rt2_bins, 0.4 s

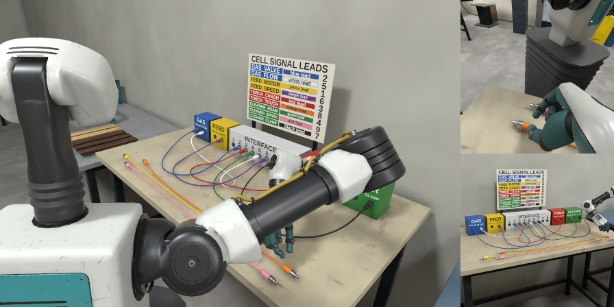R 262 -390 56, -39 -30 -87, -61 79 0, 4, tips 15 34 123, 16 61 124, 6 44 73, -10 40 65, -21 39 58. Base. Camera -308 -221 587, 91 -5 -42, -5 -100 1

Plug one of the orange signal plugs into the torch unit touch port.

0 123 127 104 128 128 128 227 127 119 130 127 136 130 128 128 130 128 128 130 128 128 130 128 128 128
